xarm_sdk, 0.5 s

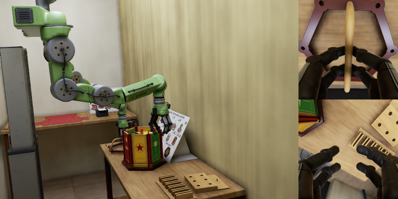R 552 -107 255, 0 0 -100, 58 -81 0, 29, tips 18 -23 146, 18 22 146, -18 23 146, -18 -23 146. L 482 497 71, 0 -1 -100, -1 -100 1, 0, tips 18 8 146, 18 -7 145, -18 -5 145, -18 5 145. Base. Camera 54 -1531 642, 30 94 -14, 95 -31 -6
right.set_servo_cartesian([552.4, -106.8, 254.6, 180.0, -0.1, 35.5])
right.set_gripper_position(198)
right.move_thumb(18.2, -22.9, 146.5)
right.move_index(18.4, 22.5, 146.3)
right.move_middle(-18.4, 23.1, 146.4)
right.move_ring(-18.4, -23.0, 146.3)
left.set_servo_cartesian([482.2, 497.2, 70.6, 179.6, 0.2, -0.5])
left.set_gripper_position(0)
left.move_thumb(18.4, 8.2, 145.9)
left.move_index(18.4, -6.5, 145.1)
left.move_middle(-18.4, -5.4, 145.0)
left.move_ring(-18.4, 5.5, 144.8)
base.move(0.0, 0.0, 0.0)

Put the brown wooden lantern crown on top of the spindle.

right.set_servo_cartesian([552.2, -106.9, 254.8, 180.0, -0.1, 35.5])
right.move_thumb(18.4, -22.8, 146.3)
right.move_index(18.4, 23.3, 146.1)
right.move_middle(-18.4, 23.5, 146.5)
right.move_ring(-18.4, -22.7, 146.3)
left.set_servo_cartesian([482.5, 497.8, 102.7, 179.6, 0.2, -0.5])
left.set_gripper_position(24)
left.move_thumb(18.4, 9.7, 146.9)
left.move_index(18.4, -10.0, 146.2)
left.move_middle(-18.4, -10.1, 147.0)
left.move_ring(-18.4, 10.5, 146.6)
base.move(0.1, 0.0, 0.0)
